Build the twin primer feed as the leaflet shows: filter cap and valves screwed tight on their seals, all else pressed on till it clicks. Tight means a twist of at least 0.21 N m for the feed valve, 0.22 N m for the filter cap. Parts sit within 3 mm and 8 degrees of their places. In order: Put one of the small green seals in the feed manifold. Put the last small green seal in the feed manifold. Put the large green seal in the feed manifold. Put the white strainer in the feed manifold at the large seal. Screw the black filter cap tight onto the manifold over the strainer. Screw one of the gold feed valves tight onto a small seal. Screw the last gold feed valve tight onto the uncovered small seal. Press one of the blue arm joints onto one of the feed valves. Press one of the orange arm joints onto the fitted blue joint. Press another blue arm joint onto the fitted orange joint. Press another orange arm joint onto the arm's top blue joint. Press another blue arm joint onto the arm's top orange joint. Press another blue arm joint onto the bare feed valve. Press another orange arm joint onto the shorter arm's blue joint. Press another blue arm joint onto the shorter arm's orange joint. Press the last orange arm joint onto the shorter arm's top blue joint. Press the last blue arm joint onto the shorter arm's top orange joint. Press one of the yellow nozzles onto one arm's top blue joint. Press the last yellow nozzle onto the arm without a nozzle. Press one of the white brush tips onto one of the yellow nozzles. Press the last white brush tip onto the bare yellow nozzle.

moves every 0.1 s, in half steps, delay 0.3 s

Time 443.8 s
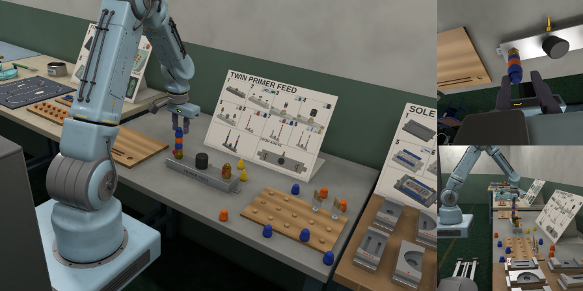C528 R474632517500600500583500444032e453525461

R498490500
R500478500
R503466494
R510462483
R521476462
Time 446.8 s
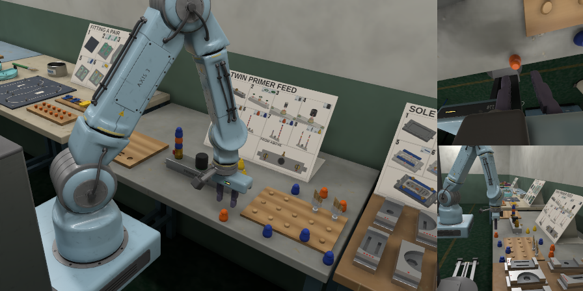C528 R511653450500600500583501444032e483526438

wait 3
R500504500
R500508500
R502514500
R502516502
R502520502
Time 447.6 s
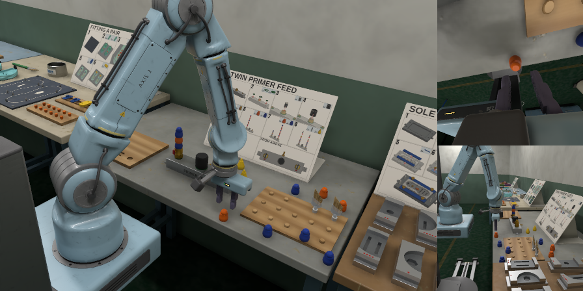C528 R511654450500600500583500444032e483527438

R500520502
R500520500
R500516500
R500514500
R500510500
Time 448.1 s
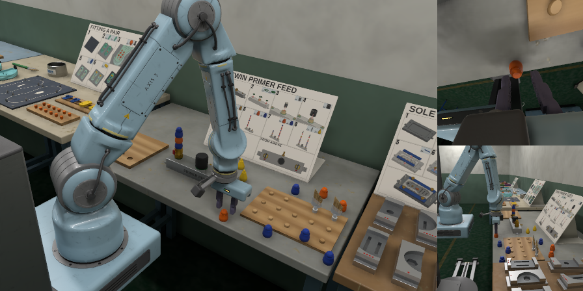C528 R511659451500600500583500444032e487530440

hold
hold
hold
R502500500500500500490
hold
hold
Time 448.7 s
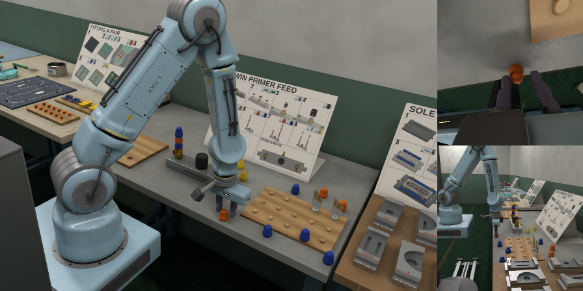C528 R511661451500600500583500444032e490532441

hold
R500500500500500500486
hold
hold
hold
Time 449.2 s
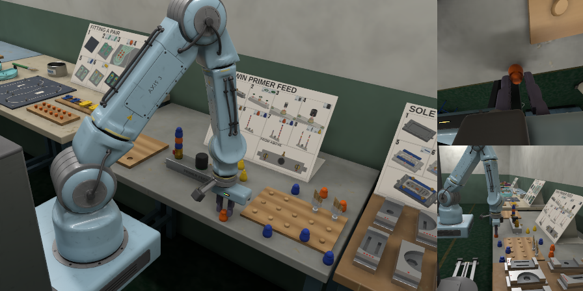C528 R512661451500600500583500444018e490532441

hold
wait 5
R498490500
R498476500
R500460498
R500448500
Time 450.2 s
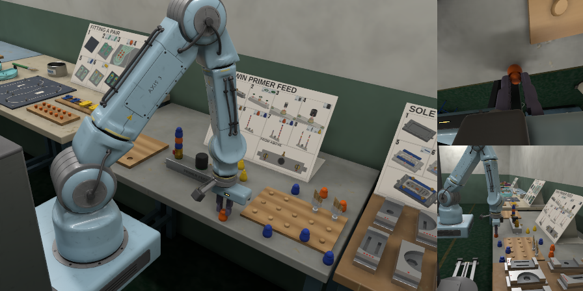C528 R512660451500600500583500444017e489531441

R502432500
R502422498
R502414498
R500410500
R498412504
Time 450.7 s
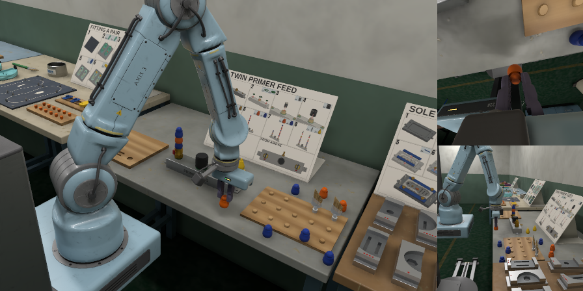C528 R512647450500600501583500444017e479524437

R495418514
R483438537
R468460561
R459480577
R457490580
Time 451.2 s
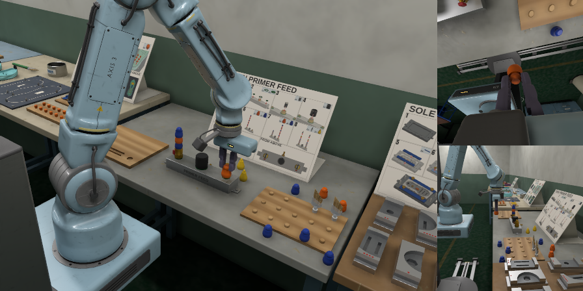C528 R511624452500600501583500444017e461515427

R457494580
R455494580
R455494580
R457494578
R457494580
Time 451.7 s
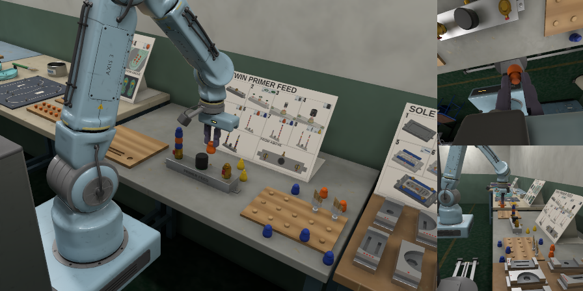C528 R498619475500600500583500444017e454514431

R457494580
R457494580
R457492578
R459492577
R464494571
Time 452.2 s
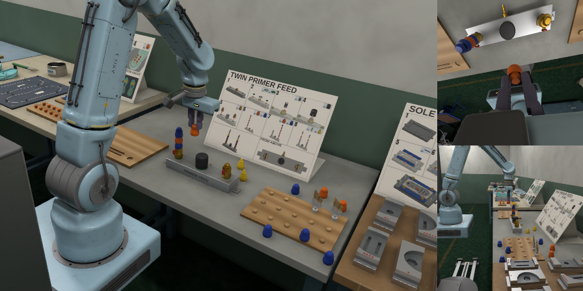C528 R487617494500600500583500444017e453516438

R466496561
R471500550
R483508533
R492512517
R497510506
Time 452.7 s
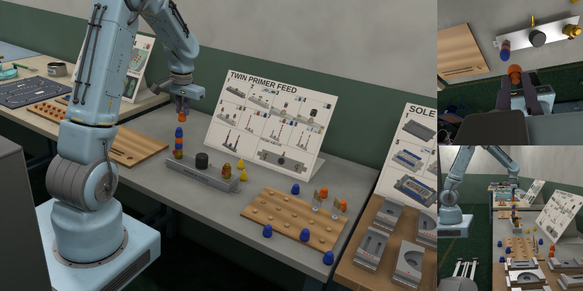C528 R477616513500600500583500444017e452519449

hold
R500500500
hold
hold
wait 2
R500504500
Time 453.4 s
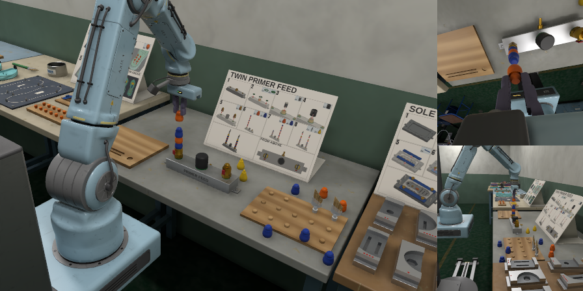C528 R475618517500600500583500444017e453521453

R500508500
R500512500
R500514500
R500514500
R500516500
R500516500
R500516500
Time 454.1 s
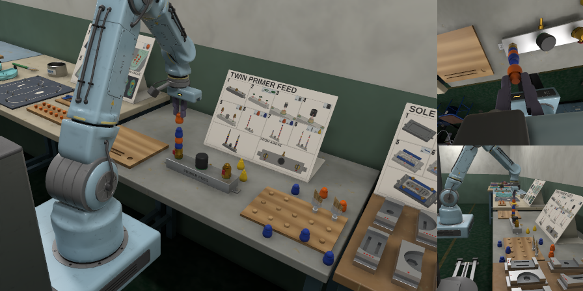C528 R475620517500600500583500444017e453522454

hold
R500502500
hold
hold
R500500500
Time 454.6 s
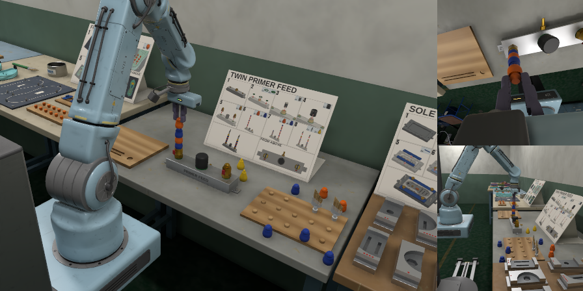C528 R475624517500600500583500444017e454523456

R500502500
R500504500
R500506500
hold
R500504500
R500504500
R500504500
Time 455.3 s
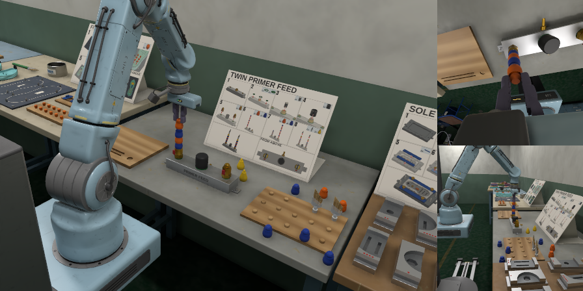C528 R475624517500600500583500444017e454523456

R502506500
R502508500
hold
R500500500
hold
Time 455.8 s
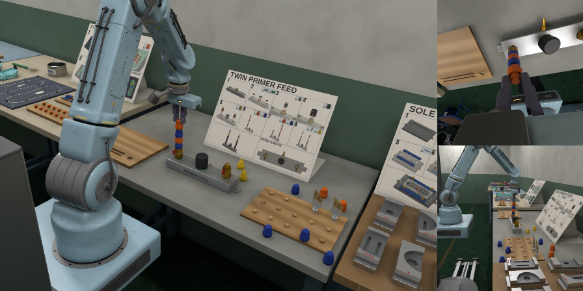C528 R475625517500600500583500444017e454523456

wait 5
R500502500
hold
R500504500
R500506500
R500508500
R500510500
R500510500
R500512500
R500512500
R500514500
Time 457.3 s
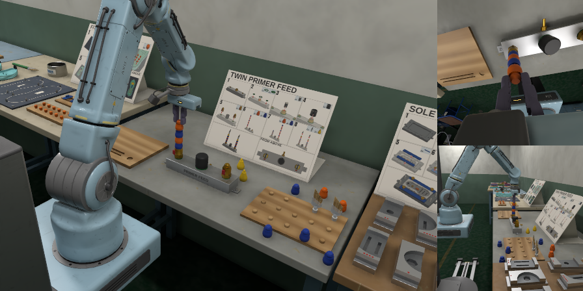C528 R475626517500600501583500444017e454523457

R500516500
R500516500
R500518500
R500516500
R500516500
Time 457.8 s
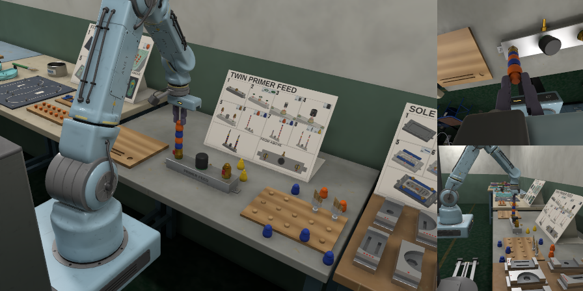C528 R475626517500600501583500444017e454524457

hold
R498518500
hold
R498520498
R500520498
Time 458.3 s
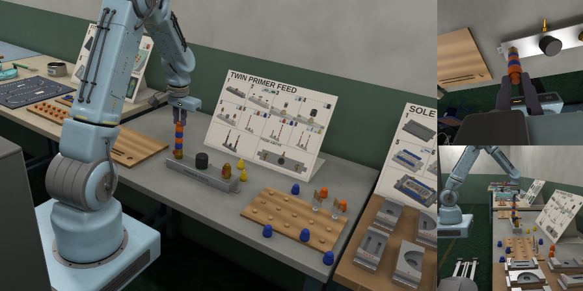C528 R475627517500600501583500444017e455524458

hold
R500522500
hold
hold
R500520498
R500518498
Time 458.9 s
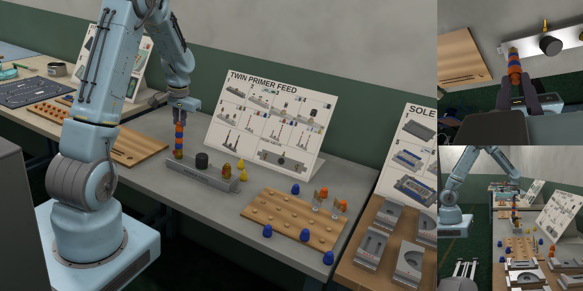C528 R475628517500600501583500444017e455524458

R498516498
R498514500
hold
hold
hold
hold
hold
R500510500
R500508500
R500504500
R500500500
R500498500
R500494500
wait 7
R500500500
hold
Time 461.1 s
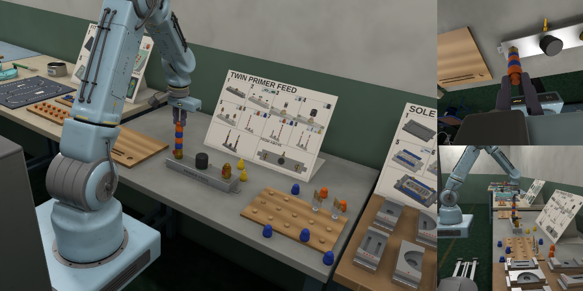C528 R475627517500600500583501444017e455524458

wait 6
R500500500500500500515
hold
hold
hold
hold
R500498500
R498496502
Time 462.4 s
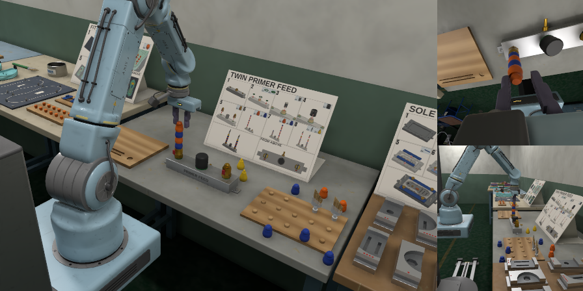C528 R475627517500600500583501444032e455524458

R498496502
hold
hold
R500490500
R500478498
R505466494
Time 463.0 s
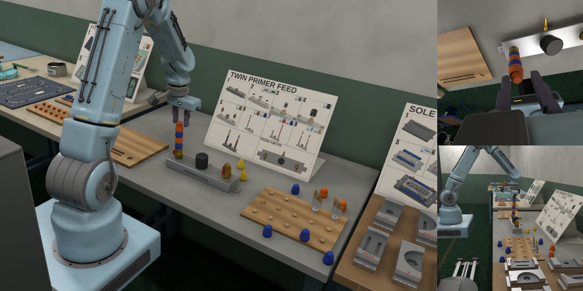C528 R475627517500600500583501444032e454524457

R513462487
R527476466
R541496447
R550508438
R554514435
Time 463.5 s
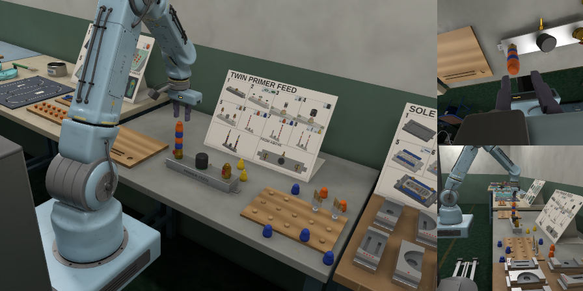C528 R477620515500600501583501444032e454521452

R552514432
R554514433
R554514433
R552514432
R552514432
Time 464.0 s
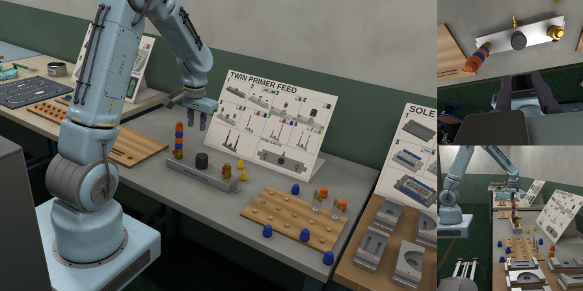C528 R489622500499600501583501444032e457519445

R552514432
R552514434
R552514434
R552514434
R552514434
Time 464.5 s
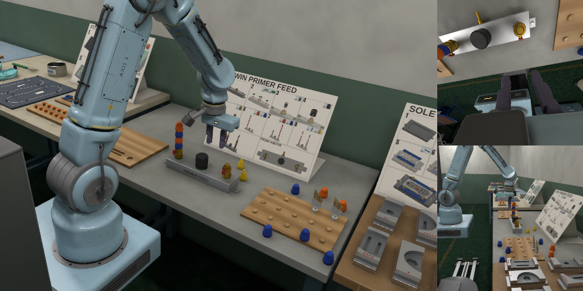C528 R505626480499600501583501444032e464518438

R554512433
R554512433
R552514432
R554514433
R554514433
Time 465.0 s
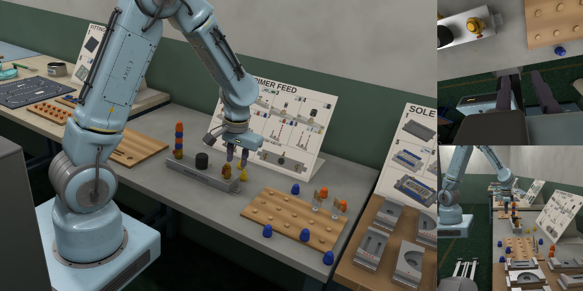C528 R518629463499600501583501444032e470519434

R552516432
R550518434
R548526440
R532546459
R514564481
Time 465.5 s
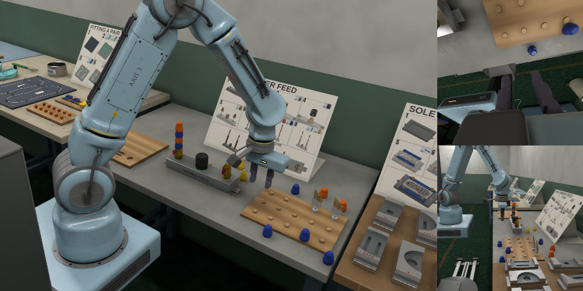C528 R533633445499600501583501444032e480523428

R504566496
R500556500
R498540500
R500528500
R500514500
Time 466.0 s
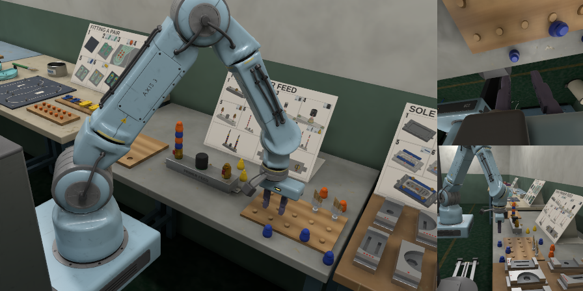C528 R540648436499600500583501444032e495531427

hold
hold
hold
hold
hold
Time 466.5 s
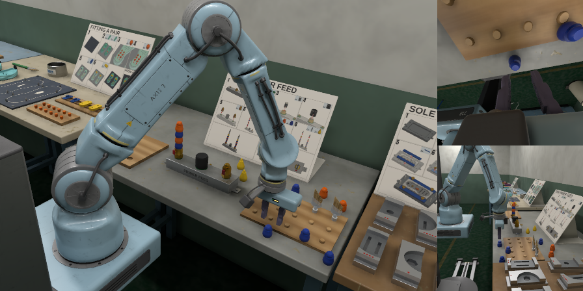C528 R540653436500600500583501444032e497533427

hold
R502504500
R502508502
R502512502
R502516502
R502520500
R500522500
R500520500
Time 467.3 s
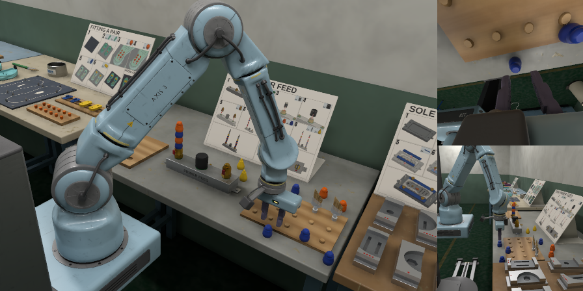C528 R540655436500600500583501444032e498534428

R500516500
R500514500
R500510500
hold
hold
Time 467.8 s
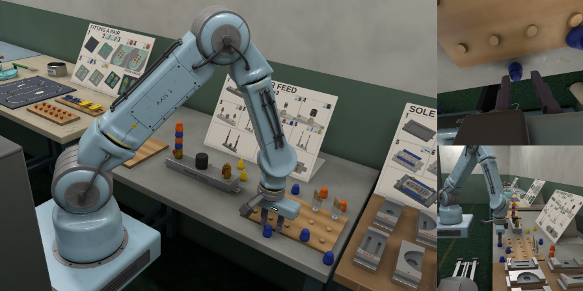C528 R541660436500600500583501444032e502537429

R500500500
hold
R500500500500500500490
hold
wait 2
R500500500500500500486
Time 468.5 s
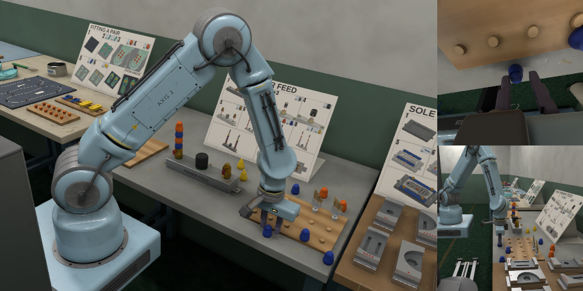C528 R541661436500600500583501444022e503538429

hold
hold
hold
hold
hold
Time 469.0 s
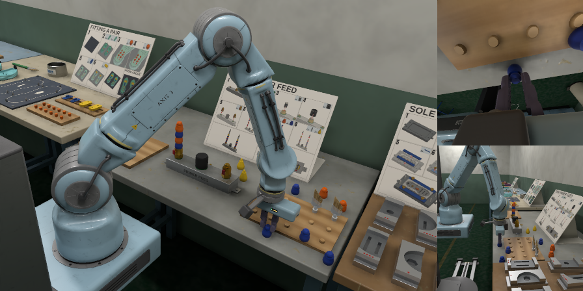C528 R541661436500600500583501444017e503538429

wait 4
R500490500
R500476500
R500462500
R500452500
R502438500
R502428500
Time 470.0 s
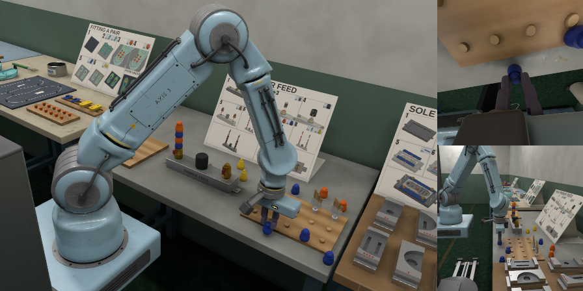C528 R541658436500600500583500444017e501537428

R502420500
R502414500
R500414498
R498418502
R489426515
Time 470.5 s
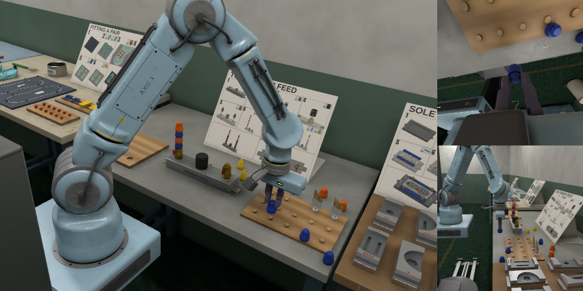C528 R541639436500600500583500444017e489527426

R477436530
R464458547
R452480560
R448492568
R446494567
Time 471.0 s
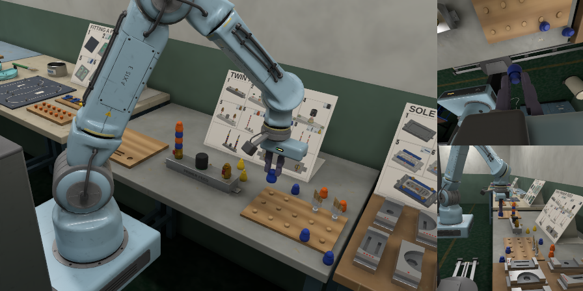C528 R538618441500600500583500444017e475519423

R446494567
R446494567
R446492567
R446492567
R444494567
